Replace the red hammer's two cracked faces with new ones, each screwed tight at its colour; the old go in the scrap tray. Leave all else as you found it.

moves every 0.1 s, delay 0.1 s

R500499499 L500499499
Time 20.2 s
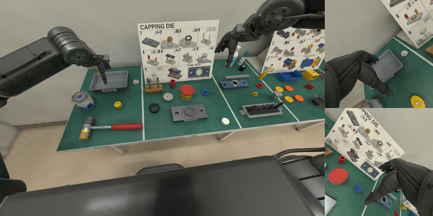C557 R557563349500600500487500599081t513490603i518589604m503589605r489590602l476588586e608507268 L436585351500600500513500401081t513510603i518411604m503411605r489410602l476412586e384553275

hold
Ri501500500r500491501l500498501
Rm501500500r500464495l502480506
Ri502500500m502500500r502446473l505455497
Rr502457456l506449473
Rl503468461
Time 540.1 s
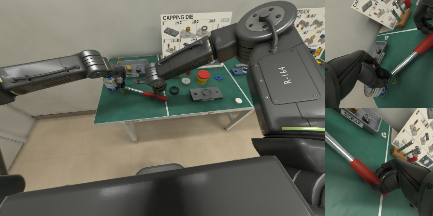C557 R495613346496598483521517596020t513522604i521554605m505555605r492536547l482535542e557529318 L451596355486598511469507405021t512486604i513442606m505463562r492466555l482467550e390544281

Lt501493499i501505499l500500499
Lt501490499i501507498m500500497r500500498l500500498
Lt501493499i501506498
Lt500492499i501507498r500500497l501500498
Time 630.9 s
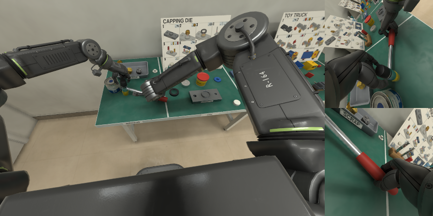C556 R496621345500600499524501597000t513534603i519547604m505546604r491536546l482535543e552533318 L452600358485599502412487455028t512488604i512433606m506464562r492466555l482467550e400539287

L502498498510438496500e501474494
L503498498510441496500
L503498499509446496500
L502497501508457498500
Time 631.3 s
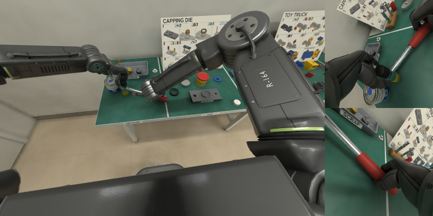C557 R489622345500600499524501597000t513534603i519547604m505546604r491536546l482535543e545534319 L445602358486599502458495409028t512488604i512433606m506464562r492466556l482467550e392531284

L501497501506473499500
hold
hold
L500499499500498500500t500495500i500505500
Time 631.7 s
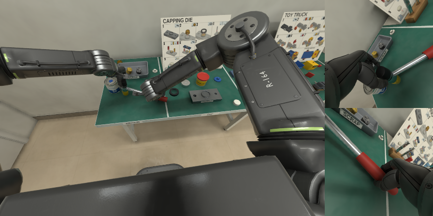C557 R489622345500600499524501597000t513534603i519547604m505546604r491536546l482535543e545534318 L445601359487599504487502401028t512488604i512433606m506464562r492466556l482467550e394531286

L500499499500499500500
Lt500495500i500506500
Rt499512495i499495498m500497498 L501499499t500496500i500507500
Lt500496500i500507500
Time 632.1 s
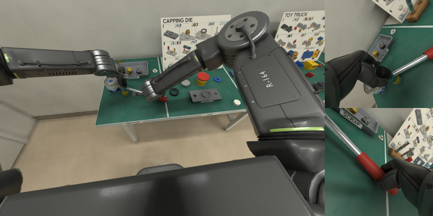C557 R489622345500600499524501597000t513534603i519547604m505546604r491536546l482535543e545534318 L445601359487599503488502401020t513484604i512438606m506464562r492466556l482467550e394531286

Lt500501500i500507500
Lt501497500i501505499
Lt501486497i502513496m500500499r500500498l500500499
Lt502476494i503520493m500500497l500500498
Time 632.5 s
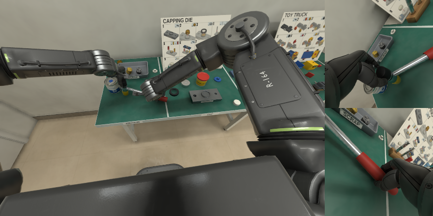C557 R489622345500600499524501597000t513534603i519547604m505546604r491536547l482535543e545534318 L445601359487599503488502401018t513484605i512443606m506464562r492466555l482467550e394531286

Lt502474492i504523491r500500497
Lt502474492i504524491m500500497l501500498
Lm500500497r500500498l501500498
Lr500500498
Lt503475492m500500497r500500498l500500498
hold
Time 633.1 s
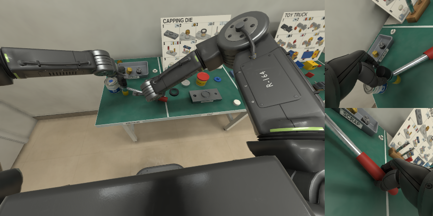C557 R489622345500600499524501597000t512534603i519547604m505546604r491536547l482535543e545534318 L445601359487599503488502401016t512482604i512444605m506464557r492466551l483467546e394531286

Lm500500497r500500498l500500498
hold
L501500499499504500500
L501500499498513500500m500499499r500499498l500499499
L501500499497522501500e496499496
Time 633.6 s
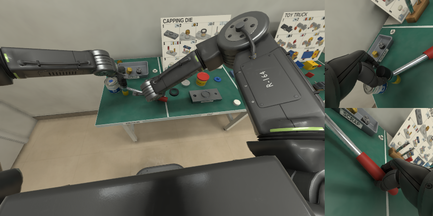C557 R489622345500600499524501597000t512534603i519547604m505546604r491536547l482535543e545534318 L445601359487599503486501401015t512481604i512443605m506464553r492466549l482467544e394531286

L501500499497527501500
L502500499497529501500
L502500498496530501500
L501499499496530501500r499499499l500499499
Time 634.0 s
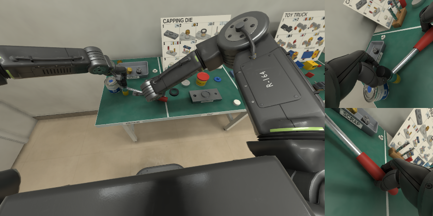C557 R489622345500600499524501597000t512534603i519547604m505546604r491536547l482535543e545534319 L445601359486599503459497409016t513481604i512443605m506463553r492466548l482466544e393531284

L502499498496530500500
L502499498496531500500
L501499498496531500500
L501500498496531501500
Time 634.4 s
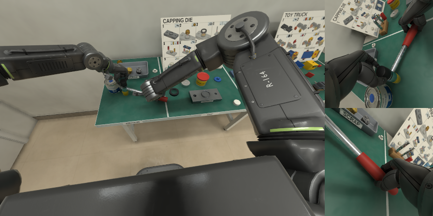C557 R489622345500600500524500597000t512534603i519547604m505546604r491537547l482535543e545534318 L445601358487599503432493427016t513482604i512444605m506463553r491465547l482465543e391533284

L501500499496531501500e504518508
L501499498497531501500
L501499498497531501500
L501499498496531501500
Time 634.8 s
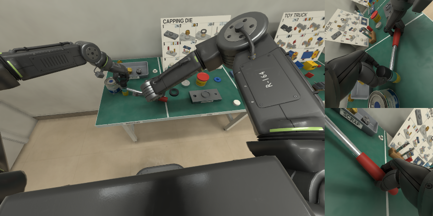C556 R496621345500600500523500597000t512534603i519547604m505546604r491537547l482535543e552533318 L452600357487599503412490454016t514481604i512444605m506463553r491465547l482465543e399538285

L501499498496530501500
L501500498496530501500
L501500498496531501500t497476492r500499500
L501500498496531501500e523507518
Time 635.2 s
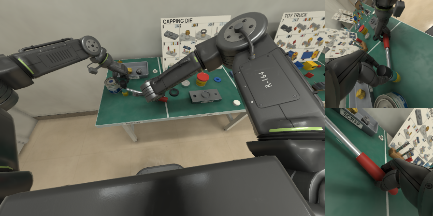C556 R496621345500600500523500597000t512534603i519547604m505547604r491536547l482535543e552533318 L452600357487599503402487485016t518481604i512444605m506463553r491465547l482465543e402542288

L501499497496531501500
Rt501512495m500496498 L501499497496527501500t494477492i505525490
R501499499500500500500 L500499499501495500500t492477492
hold
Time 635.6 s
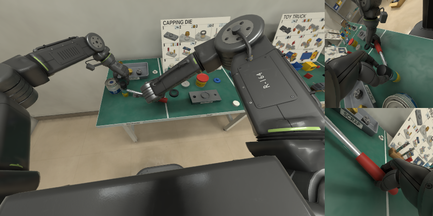C556 R496623344500600500523500597000t512534603i519547604m505546604r491536546l482535543e551534318 L452602357487599503402487516015t520480604i512443605m506463553r491464547l482465543e408546293

Lt490477493i505526490
hold
hold
Lt494472490i506530486
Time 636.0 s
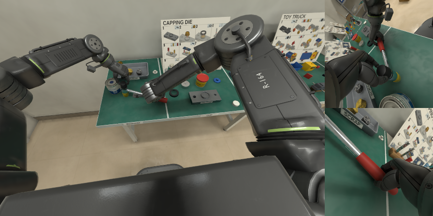C556 R496623345501600500523500597000t512534603i519547604m505546604r491536546l482535543e551534318 L452602357488599503401487502015t517481604i512443606m506463553r491464547l482465543e406546292

Lt497460480i508541475
L501499499500503501500t498458478i509543472
L501499499499506501500
L502499498499508500500t497459478i509544471
L502499498499508500500
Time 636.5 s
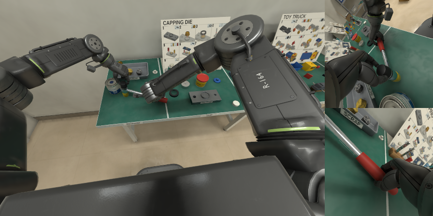C556 R496623344501600500523500597000t512534603i519547604m505546604r491536547l482535543e551534318 L452602357487599504401487503014t517479604i512442605m506463553r491464547l482465543e406546292

L502499498499508500500t496461479
L501499498499509501500
L501499498499509501500
L501499498499509501500
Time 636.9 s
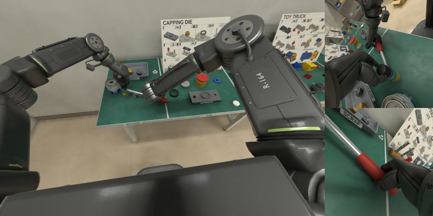C556 R496623344501600500523500597000t512534603i519547604m505546604r491536547l482535543e551534318 L452602357488599504401487511013t517478604i512441605m506463553r491464547l482465543e408547293

L501499498499509501500
L502499498499509501500
L501499498499507501500
L501499498499506500500t495462479i509546470
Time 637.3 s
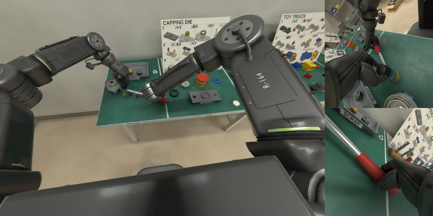C556 R496623344501600500523500597000t512534603i519547604m505546604r491536547l482535543e551534318 L452602357487599504403487520013t517478604i512441605m506463553r491464547l482465543e410547294

L501499498499505500500
hold
L501499498499504501500
Lt494463480
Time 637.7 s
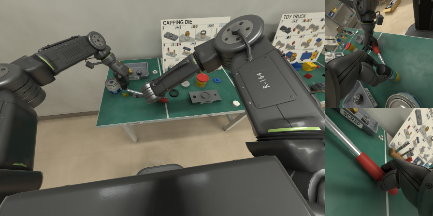C556 R496623344501600500523500597000t512534603i519547604m505546604r491536546l482535543e551534318 L452602357488599503404487525013t516477604i512441605m506463553r491464547l482465543e411548295

L502499498500504501500
L501499498500504501500
Rt502513495i500497499m499495497 L500499498500504501500t507474485i506528482
L500499498500503500500t508491497i499497509
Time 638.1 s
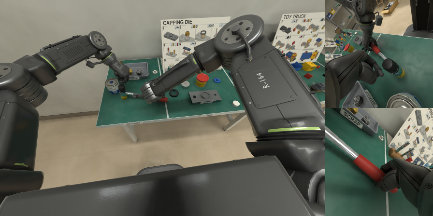C556 R496623344501600500523500597001t511533603i519546603m505547604r491537547l482535543e551534318 L452602357487599503405487528000t507450591i519480584m506462552r491464547l482465543e412548296

R501499499500500500500 L501499499500500500500t504524514i493466525m499502510r500502508l500502507
Lt503520513i494473521
Li495479513r500501507
Li497484510
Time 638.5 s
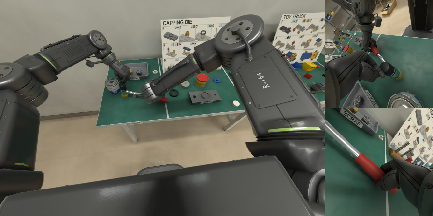C556 R496623344501600500523500597000t512534602i520547604m505547604r491537547l482535543e551534318 L452601357487599504405487529000t509461600i517474595m505463560r491466553l482467548e412547296

Lt504505503r500500501
hold
L501499499t505503503
R500498499 L502494500t505502502i498490504
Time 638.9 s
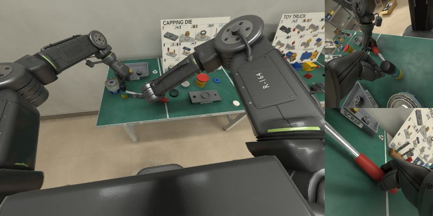C556 R496623345501600500523500597000t512534603i520547604m505547604r491537547l482535543e551534318 L452602357487599503405487529000t507461602i516470601m505463562r491466555l482467550e413548296

L502490500t506504502i498488505e505489502
Re502504499 L503487500t506506502i498488504
L503486498501494500500t506507502i498487504e499483498
L502488496502487500500t506509502i498485504e491481492
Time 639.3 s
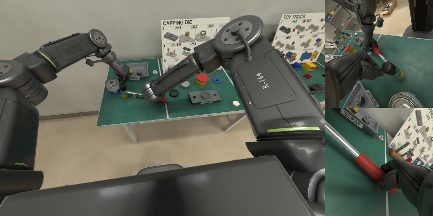C556 R496624344501600500523500597000t512534603i520547604m505547604r491537547l482535543e551534318 L453600357487599503405487529000t507460603i516467602m505463562r491466556l482467550e413546296

L501490496503477499500t506510502i498485504
L500494496504468499500t506514502i497482503
L500497497506457498500t505518501i498480502e473482477
L500499498507447498500t501518500i499482500
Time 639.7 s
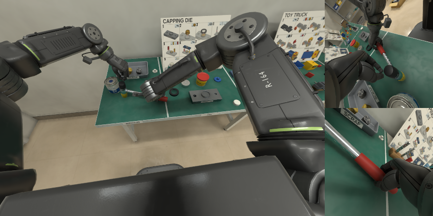C556 R496621344501600500523500597000t512534602i520547604m505547604r491537547l482535543e551533318 L453595357486599503401486509000t511470604i514452605m505463562r491466556l482467550e408538293

L500499498508441497500t500516500i499484500
L501498498509438497500
L502498498510438496500e501456485
L502498497509441496500i500499500e506465492
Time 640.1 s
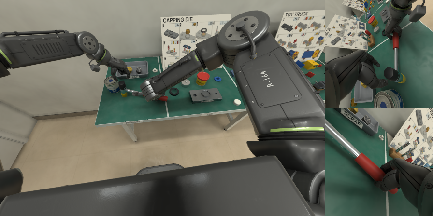C557 R489622345501600499523500597000t512534602i520547604m505547604r491537547l482535543e545534318 L446595358485599503414488450029t512489605i512432606m505463562r491466556l482467550e394529285

L503498497509445496500e503486498
L503498498508450497500e499508504
L502498501508459498500e498518506
Rt503512496i499496499 L501497502506473499500
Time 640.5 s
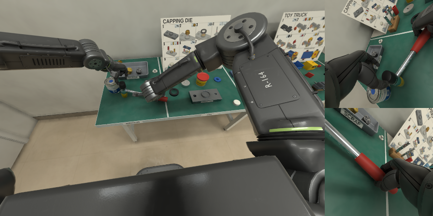C556 R496621345501600499523500597000t512534602i520547604m505547604r491537547l482535543e551533318 L453595356486599502459496409032t512491605i512431606m505463562r491466556l482467550e402521283

hold
hold
hold
hold
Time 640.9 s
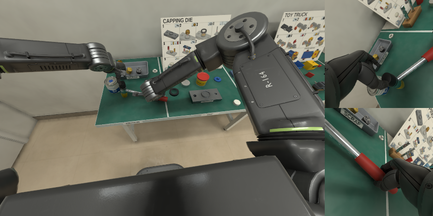C557 R489623345501600499523500597001t513534603i519547604m505547604r491537547l482535543e545534318 L446596358487599504481501402032t512491605i512431606m505463562r491466556l482467550e395526284

hold
L501500497t500499500e500505498
L501500494499500500500
L500501492
L500500491498500500500
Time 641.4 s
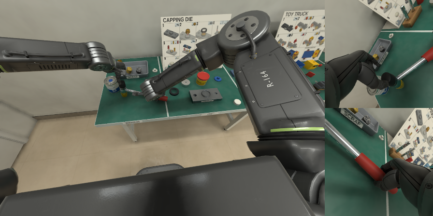C557 R489622345501600499523500597000t513534603i519547604m505547604r491537547l482535543e545534318 L446595357487599503481501402031t512490605i512431606m505463562r491466556l482467550e394526284

L501502492
L501504494
L500506496
L500508497
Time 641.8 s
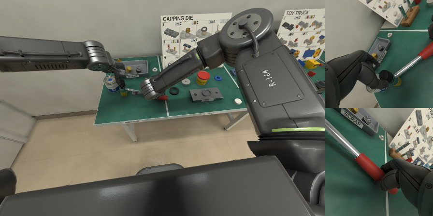C557 R494620345501600500523500597001t513534603i519547604m505547604r491537547l482535543e550532318 L451594355487599502481499402031t512490605i512431606m505463562r491466556l482467550e399524283

L499509498
L499509498
L499509499
L500508499
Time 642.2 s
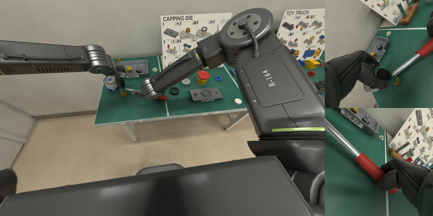C557 R494620345501600499523500597001t513534603i519547604m505547604r491537547l482535543e550532318 L451596355487599502481499402031t512490605i512431606m505463562r491466556l482467550e398526284

hold
L500503499
hold
Lt500497500i500502500
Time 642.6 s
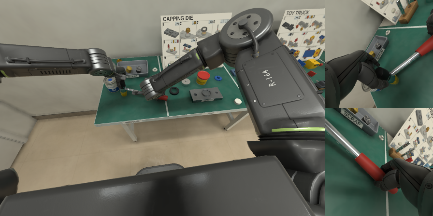C557 R494620345501600499523500597001t513534603i519547604m505547604r491537547l482535543e550532318 L450599355487599502481499402031t512490605i512431606m505463562r491466556l482467550e398527284

Lt500495500i500504500
L501499499i500505500
Lt500496500i500505500
Lt500496500i500506500
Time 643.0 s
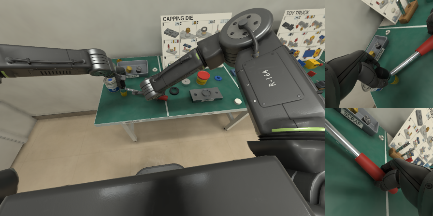C557 R494620345501600499523500597001t513534603i519547604m505547604r491537547l482535543e550532318 L450599355487599502481499402025t512486605i512434606m505463562r491466556l482467550e398527284

Lt500496500i500506500
Lt500496500i500506500
Lt500495500i500506500
Lt500496499i500505499
